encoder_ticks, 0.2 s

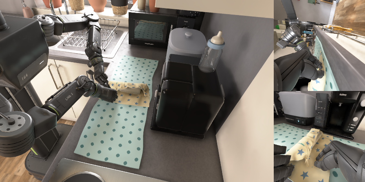R joints 83 31 -102 117 33 -54 117, 482 47 17, -2 54 -84, 100 2 -1, 0, tips 12 31 104, 14 47 105, 5 36 63, -8 34 55, -18 33 50. L joints 68 68 -91 137 31 -27 -5, 430 106 29, 66 -12 -74, -1 99 -17, 1, tips 13 -30 105, 13 -50 106, 5 -37 62, -8 -34 56, -18 -33 50. Torso joints 711. Camera 709 -511 615, -13 71 -69, 98 21 3
2992,2403,891,3376,2424,1437,3378,0,12,31,104,14,47,105,5,36,63,-8,34,55,-18,33,50,2820,2826,1009,3608,2400,1745,1990,1,13,-30,105,13,-50,106,5,-37,62,-8,-34,56,-18,-33,50,711

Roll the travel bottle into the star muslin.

3005,2407,898,3381,2443,1434,3369,0,11,32,105,14,47,106,5,36,63,-8,34,55,-18,33,49,2812,2841,1017,3641,2387,1728,2004,1,13,-29,105,13,-50,106,5,-37,63,-8,-34,56,-18,-34,50,711
